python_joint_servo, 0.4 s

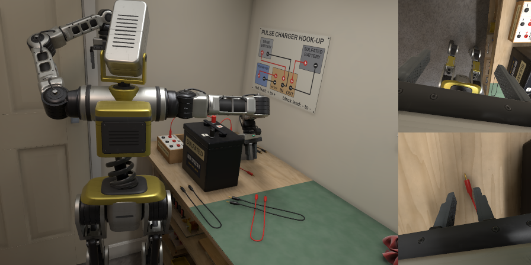R joints 91 92 -115 83 -96 81 -28, 254 -608 92, -29 -11 -95, -36 93 0, 30. L joints 123 21 -81 82 120 -113 69, 397 72 484, 0 0 -100, 0 -100 0, 110. Torso joints 442. Base. Camera -1110 -7 754, 91 -22 -35, -20 -98 7
right.servo_j([1.588, 1.605, -2.016, 1.448, -1.680, 1.422, -0.487])
right.gripper.move(0.030)
left.servo_j([2.141, 0.368, -1.420, 1.431, 2.086, -1.966, 1.210])
left.gripper.move(0.110)
torso.move(0.442)
base.move(0.000, 0.000, 0.000)

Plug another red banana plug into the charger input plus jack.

right.servo_j([1.558, 1.646, -2.030, 1.496, -1.728, 1.363, -0.575])
